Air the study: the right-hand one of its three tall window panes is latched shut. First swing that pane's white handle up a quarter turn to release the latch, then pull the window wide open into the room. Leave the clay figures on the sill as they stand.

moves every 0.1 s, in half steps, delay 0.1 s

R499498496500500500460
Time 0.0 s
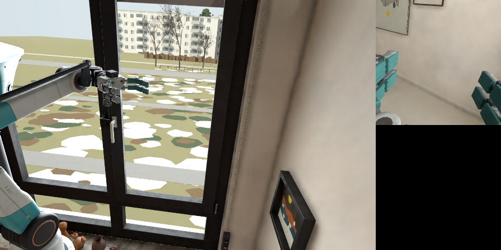C522 R458551441580507440560494580120e364564366

R496502499504496501460
R491510507508490503460
R481522519515482508460
R472536534526472512460
R462548549536468518475
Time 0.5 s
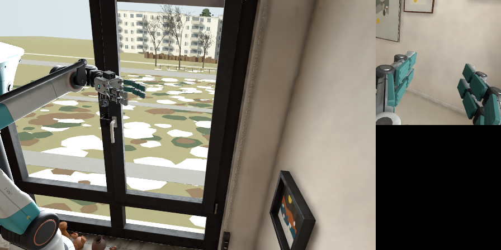C522 R455555445585515450552489585074e365565364

R457558558541466523500
R456562564546470527500
R453564566548476532500
R451562565547482534500
R451562565549488534500
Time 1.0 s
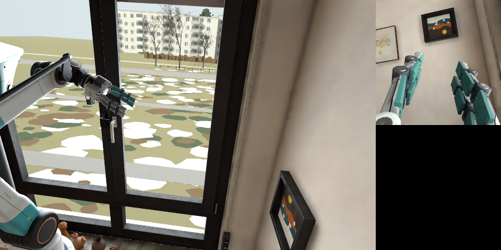C522 R442572463586549487534463586055e368568355

R451562565549496536500
R452562563548500540500
R451562565550504542500
R452562563550508542500
R452560563550512542500
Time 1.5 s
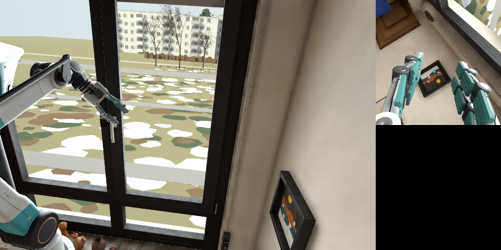C522 R429590482564575517551442563055e368568355

R450560563550514544500
R449560565549516546500
R452560563549520548500
R452558563547522548500
R452558563547522550500
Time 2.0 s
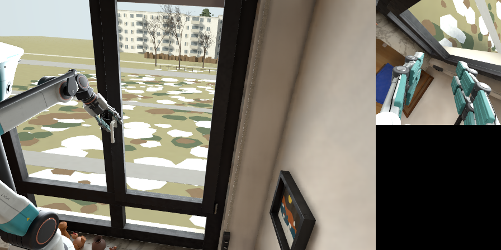C522 R415608501536581546582449525055e366568354

R452558561545520550500
R454556560543520549500
R459548552537518546500
R467538541530516539500
R475526529522510530500
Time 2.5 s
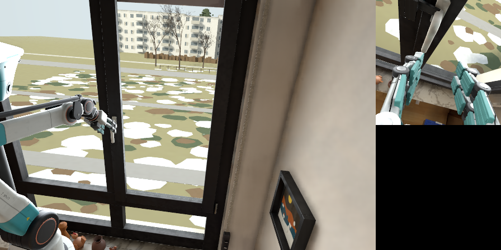C522 R403623518514570571599487494055e366568356

R485516516513506520500
R493508505507504509500
hold
hold
hold
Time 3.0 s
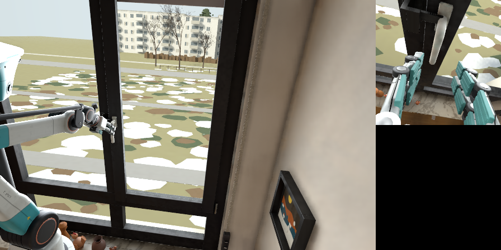C522 R400627522509564576599500488055e366567358

hold
hold
hold
R501496494
R499494492
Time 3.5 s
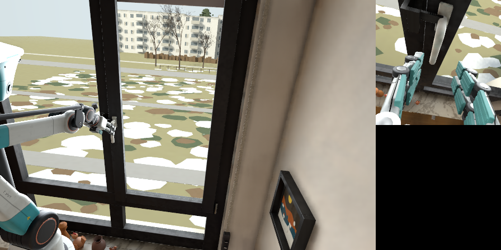C522 R400627522509565576599500488055e366567358

R499496494
hold
hold
R500510510
R499526530
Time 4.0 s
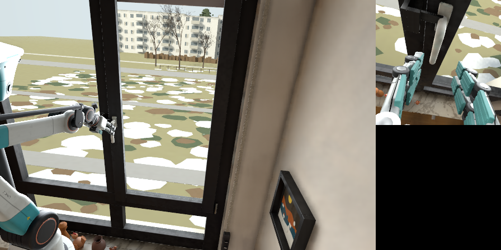C522 R400627522509565576599500488055e366567357

R500542553
R502554565
R502552563
R500544551
R497528532
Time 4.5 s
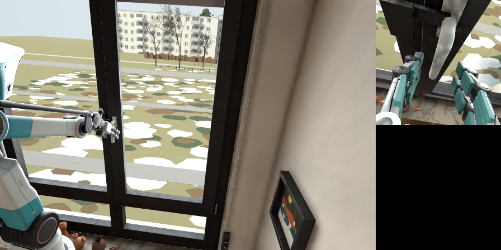C522 R400642540509564576599499488055e372561381

R498514514
R500504502
hold
hold
R500498498502500502460
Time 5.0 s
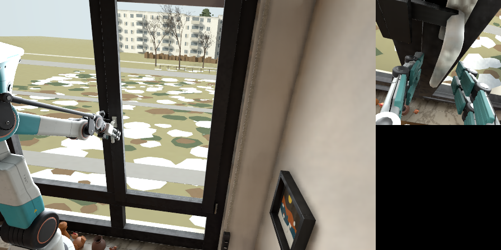C522 R400644542509564576599500488055e373560385

R501498496502500502460
R499496496500500500460
R499496496500500498460
R499496496500500500474
hold
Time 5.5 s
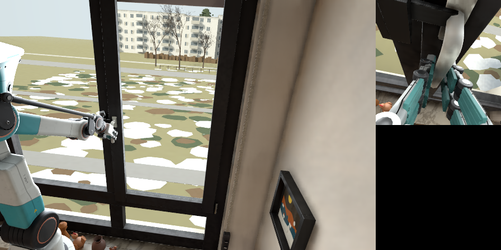C522 R400644543509564576599500488018e373560385

hold
hold
R503496494501500496500
R505496495500500490500
R511496494499500480500
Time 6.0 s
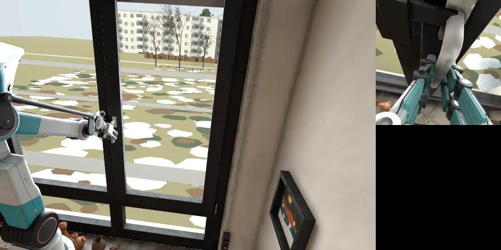C522 R400644543510564576599499488017e373560385

R519494493497500469500
R521492493496500463500
R523492494496500463500
R523490494496500461500
R523488494496500461500
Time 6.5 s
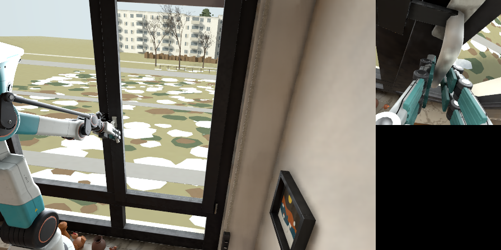C522 R405643542529561574595469489017e374560385

R521486493496500461500
R521484493496500461500
R519484493496500461500
R517482493496500461500
R517480493496500461500
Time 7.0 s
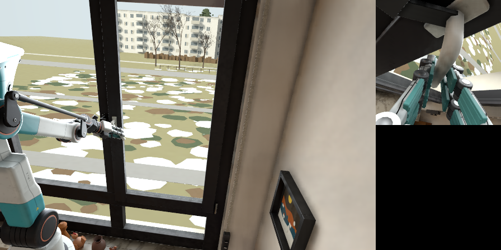C522 R411640541549550572577437491017e375560387

R517480495496500461500
R515478494496500461500
R513478494494500461500
R511476494494500463500
R511476494496498461500
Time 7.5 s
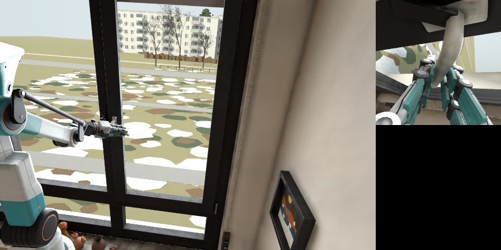C522 R415635541564532570549413494017e375560391

R509474495496498461500
R507474495494500461500
R505474495494500463500
R503474494496500463500
R503476496495500467500
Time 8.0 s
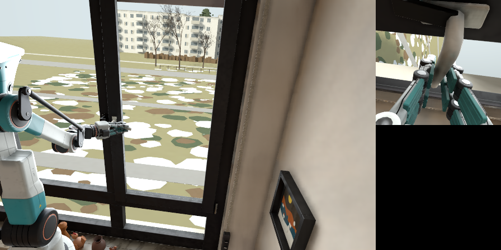C522 R418629541572510569515401498017e375560397

R501482496498500475500
R499490496498500488500
R499494494499500494500
hold
hold
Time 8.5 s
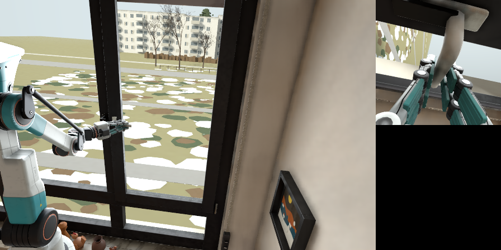C522 R418626541572500569501400500017e375560401

R499496484500498498500
R499496469500494498500
R499496443500490498500
R501496415500486500500
R505496393500482500500
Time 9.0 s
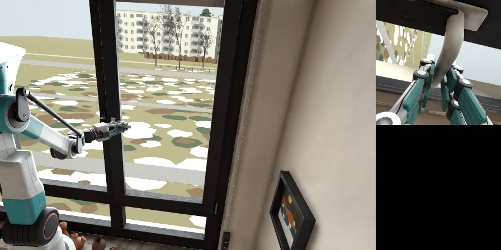C522 R418626535567500574500400500017e375560393

R508496386500478500500
R513496391500478500500
R516496399500478500500
R516496411500480500500
R517496420500482500500
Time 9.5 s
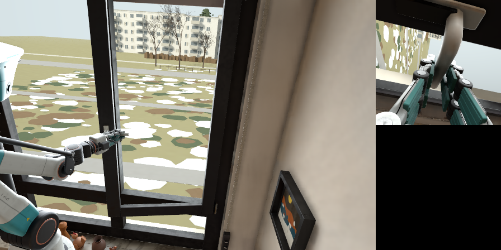C522 R421626504546500589500400500017e361572349

R517498428500484500500
R516498434500486500500
R516498438500486500500
R517498442500486500500
R517498446500488500500
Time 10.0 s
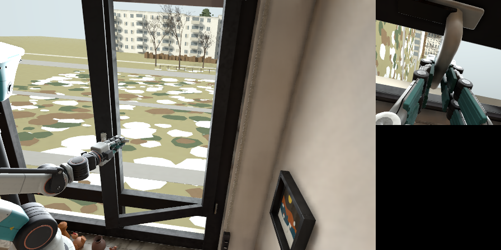C522 R426626488532500595500400500017e334583344

R516498448500488500500
R519496446500486500500
R521496445500486500500
R523496443500486500500
R528496440500484500500
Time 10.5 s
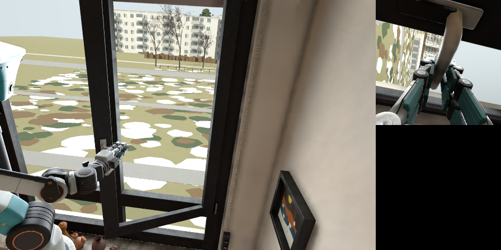C522 R433626473519500598500400500017e316582370

R535496431502482500500
R542496424502482500500
R551496417502482500500
R556496416500480500500
R559496418500480500500
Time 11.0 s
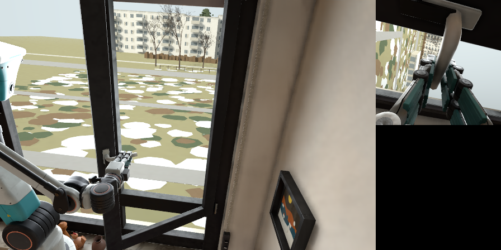C522 R445626452501500600500400500017e340566396

R561496420500482500500
R565496423500488500500
R568496426
R572498426502506500500
R576498429502512500500
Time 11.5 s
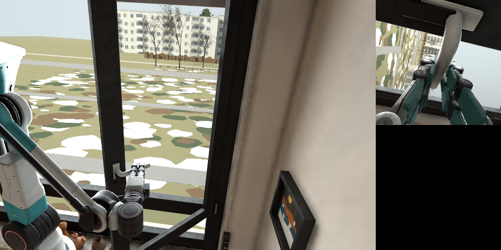C522 R463626431489501599500400501018e375560394

R582498432500514500500
R585498434500512500500
R587498437500508500500
R590498441500508500500
R592498445
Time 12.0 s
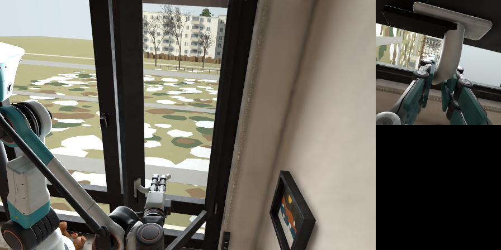C522 R486626414498500600500400500017e394562387

R591498447500506500500
R593498452
R592498456
R589498461
R582498466500500500500
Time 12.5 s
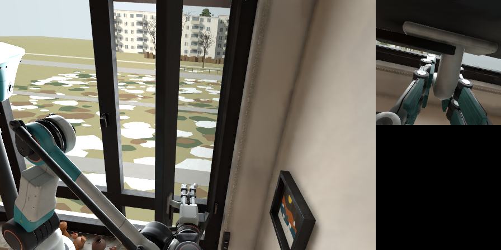C522 R512626402500500600500400500017e414569378

R567498472
R552498478
R533496483
R516496486
R504496490
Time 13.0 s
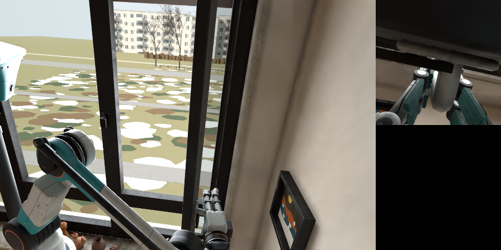C522 R529626398499500600500400500017e427576374

hold
R495496491
hold
R495496491500500500540
R495496491500500500540
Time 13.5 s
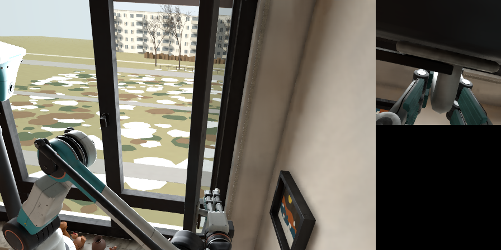C522 R529626398499500600500400500017e428577373

R495496491500502500540
R495496493500502500540
R497498504500500500535
hold
hold
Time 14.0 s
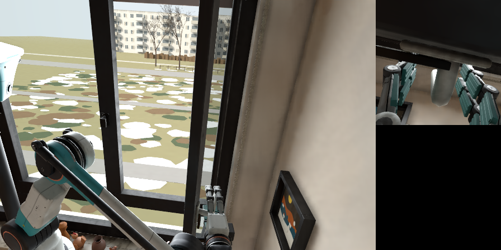C522 R529626396499500600501400500070e428577373

R505496497500502498500
R518496489500506498500
R542496478498510500500
R562494469494516501500
R565494462486518502500
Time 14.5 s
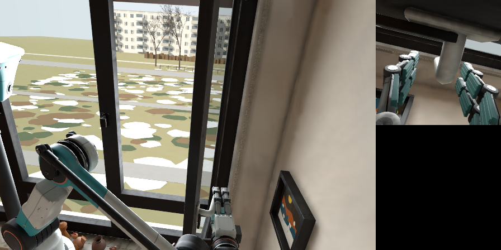C522 R537626393505501600500400501070e430579372

R553492456475518502500
R539488456469516503500
R529488458467514505500
R523488459467514507500
R516488460469514507500
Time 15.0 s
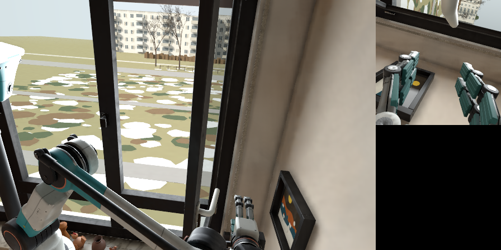C522 R551624381518527595506404526070e431580369

R508488461469512505500
R502490462469510505500
R496492471477508506500
R493492483485506506500
R493494493491504503500
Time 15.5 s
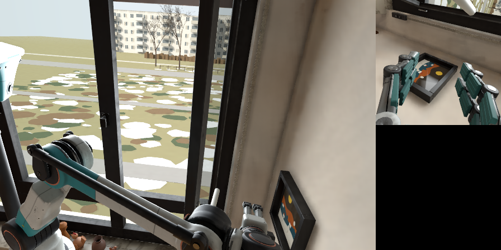C522 R553623371524551583515414549070e428578370

hold
hold
hold
hold
R493496503
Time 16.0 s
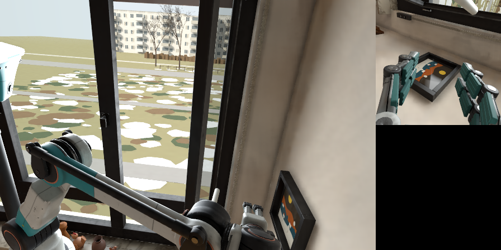C522 R553622370525553581516415551070e427577370

R491496505
hold
hold
hold
hold
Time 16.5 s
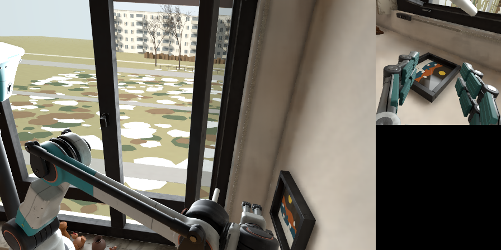C522 R552622371525553581516415551070e426577370

hold
hold
hold
hold
hold
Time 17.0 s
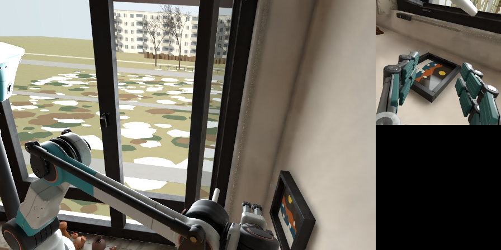C522 R552622371525553581516415551070e426577370

hold
hold
hold
hold
hold
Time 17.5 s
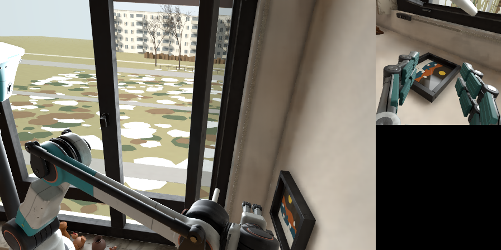C522 R552622371525553581516415551070e426577370

hold
hold
hold
hold
hold
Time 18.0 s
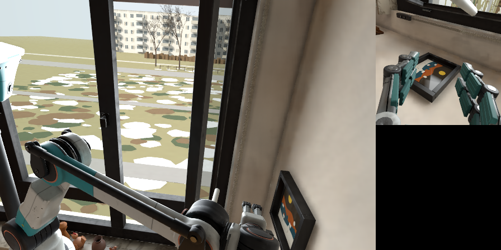C522 R552622371525553581516415551070e426577370

done
